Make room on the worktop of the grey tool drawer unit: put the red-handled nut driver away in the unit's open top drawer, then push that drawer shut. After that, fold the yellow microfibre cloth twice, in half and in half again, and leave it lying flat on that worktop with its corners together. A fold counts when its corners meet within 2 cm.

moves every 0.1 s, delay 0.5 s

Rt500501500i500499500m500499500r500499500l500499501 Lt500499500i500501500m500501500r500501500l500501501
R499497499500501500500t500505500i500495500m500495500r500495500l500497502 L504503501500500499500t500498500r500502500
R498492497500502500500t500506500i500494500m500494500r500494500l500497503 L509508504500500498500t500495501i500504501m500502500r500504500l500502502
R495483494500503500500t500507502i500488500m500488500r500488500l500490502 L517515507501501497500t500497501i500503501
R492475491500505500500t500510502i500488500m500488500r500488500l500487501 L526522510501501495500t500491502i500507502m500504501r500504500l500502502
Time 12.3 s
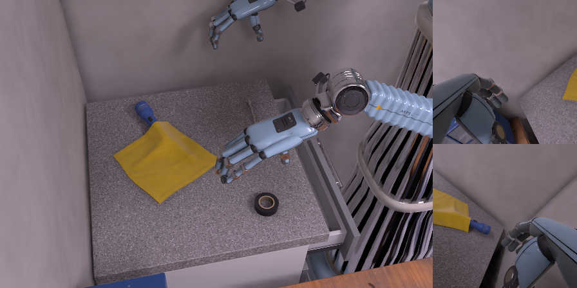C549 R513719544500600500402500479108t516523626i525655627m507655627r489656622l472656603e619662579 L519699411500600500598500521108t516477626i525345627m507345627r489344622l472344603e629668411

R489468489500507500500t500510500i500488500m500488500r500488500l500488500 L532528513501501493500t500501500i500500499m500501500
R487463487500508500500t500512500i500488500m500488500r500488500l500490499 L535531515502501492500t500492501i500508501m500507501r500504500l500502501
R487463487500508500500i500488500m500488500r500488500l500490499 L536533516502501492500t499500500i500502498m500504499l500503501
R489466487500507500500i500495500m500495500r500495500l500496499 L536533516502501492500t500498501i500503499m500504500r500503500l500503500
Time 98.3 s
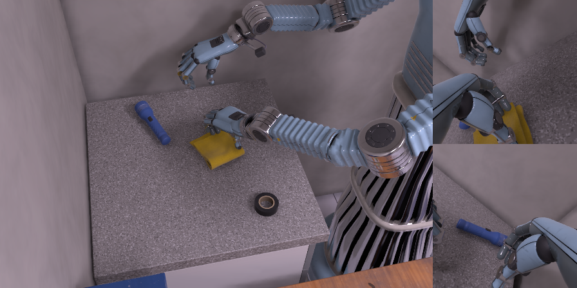C549 R488741523500600499402500479040t516561627i524617627m507618627r489618623l472621606e590712566 L508759485500600500562500421063t516450628i525371628m507371627r489371623l473368606e582685410

L509474488500495499500
L515476480500491499500t500505500i500495500m500495500r500495499l500495500
L521481472500488499500t500505500i500495500m500495500r500495499l500496500
R501499500t500493500i500507500m500506500r500506500l500506500 L525483466500485500500t500506499i500494500m500494500r500494500l500494500
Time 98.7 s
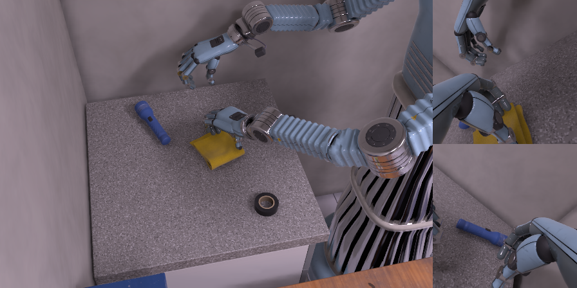C549 R488741524500600499402500479040t516561627i524617627m507618627r489618623l472621606e590712566 L508757484500600500562500422065t516452628i525370628m507370627r489369623l473367606e582684410

R503497501t500487500i500513500m500512500r500512500l500512500 L527485463500484500500t500506499i500494500m500494500r500494500l501498501
R507494502t500494500i500506500m500505500r500505500l500505500 L527485462500484500500t501506499i500494500m500494500r500495500l500494500
R512491504t500486500i500512500m500512500r500512499l500511500 L527486462500484499500t500507502i500494500m500494500r500495500l500494500
R517488506t500494500i500505500m500505500r500505500l500505500 L527487462500484499500i500495500m500495500r500495500l499494500
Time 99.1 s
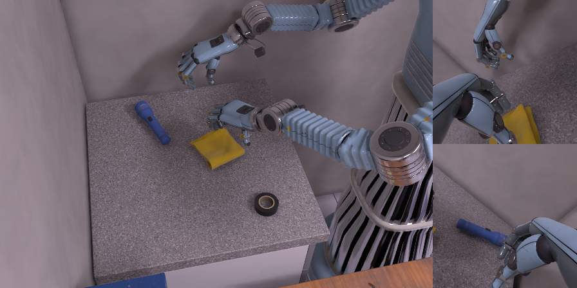C549 R488741524500600499402500479040t516561627i524617627m507618627r489618623l472621606e590712566 L512746478500600500570500428076t516457628i525365628m507364627r489364622l473361606e584677399

R519486506t500483499i500516500m500516500r500516500l500517500 L525488464500485499500t500504500l500500501
R518486506t500485501i500515500m500515500r500515500l500515500 L522489468500486499500t500503497l500499500
R513489504t500486500l500514498 L517492476499490499500
R508493503t500494499r500506499l501504500 L511495485499494499500
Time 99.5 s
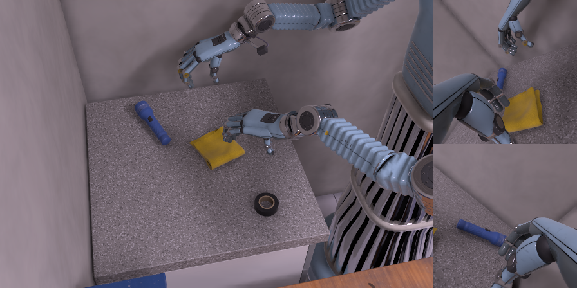C549 R490739524500600499402499479057t516553628i524626628m507626627r489627623l472629606e591712567 L524739461499600500585501447091t516464627i525357628m507357628r489356622l473354606e600681384

Rt500495498 L505498493
L501500498500499499500
Rm500501500
hold
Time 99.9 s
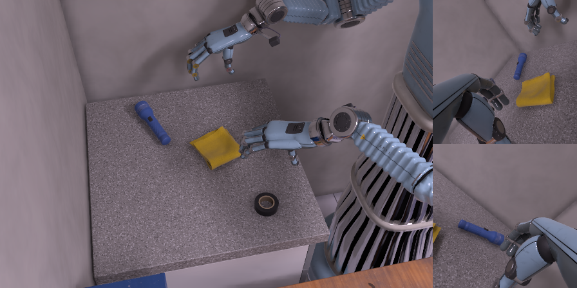C549 R497734527499600499402499479091t516536628i525644628m507644628r489645623l472649606e596712571 L534734447499600501594501467101t516470627i525353628m507353628r489352622l472350606e615681375

hold
Rt500501499
hold
hold
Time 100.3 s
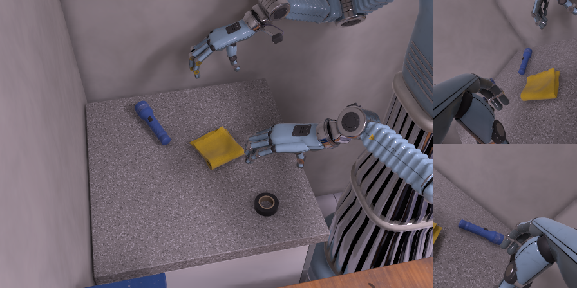C549 R499733527500600499402500479100t516531629i525647628m507647628r489648622l473651606e597712573 L536733444500600501596500471099t516468627i525353628m507353628r489352622l472349606e618680373

hold
hold
hold
hold
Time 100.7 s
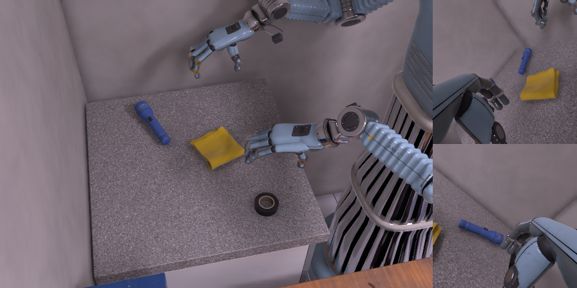C549 R499733527500600499402500479100t516530626i525647628m507647628r489648622l473651607e597712573 L536733444500600500596500471100t516470626i525353628m507353628r489352622l472349606e618680373

hold
hold
hold
hold
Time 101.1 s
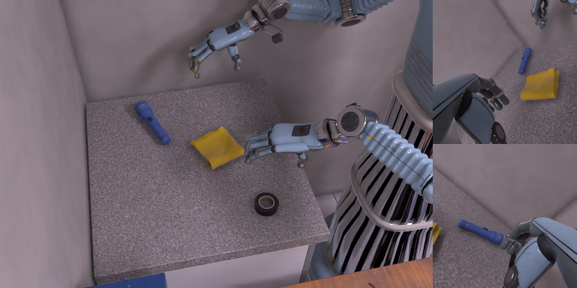C549 R499733527500600499402500479100t516531626i525647628m507647628r489648622l473651607e597712573 L536733444500600500596500471100t516470626i525353628m507353628r489352622l472349606e618680373

hold
hold
hold
hold
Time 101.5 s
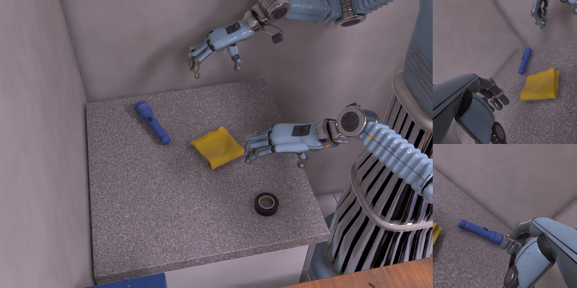C549 R499733527500600499402500479100t516531626i525647628m507647628r489648622l473651607e597712573 L536733444500600500596500471100t516470626i525353628m507353628r489352622l472349606e618680373

done
